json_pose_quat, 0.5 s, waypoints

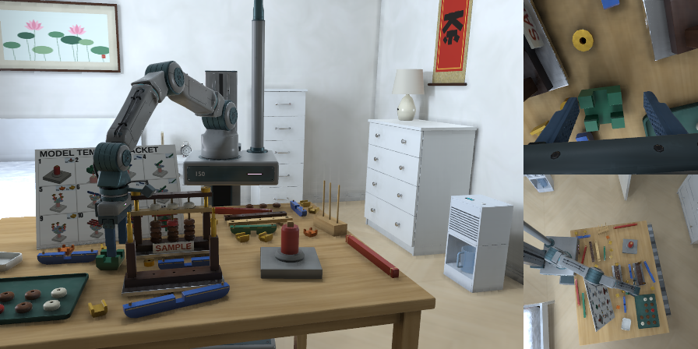R 676 -228 824, 0 0 -100, 100 -5 0, 76. Base. Camera 1716 80 1217, -98 5 -20, 5 100 1
{"arm": {"position": [0.676, -0.228, 0.824], "rotation": [0.001, 0.723, 0.691, 0.000], "gripper": 0.076}, "base": [0.000, 0.000, 0.000]}

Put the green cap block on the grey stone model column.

{"arm": {"position": [0.662, -0.250, 0.812], "rotation": [0.001, 0.708, 0.707, 0.000], "gripper": 0.067}}
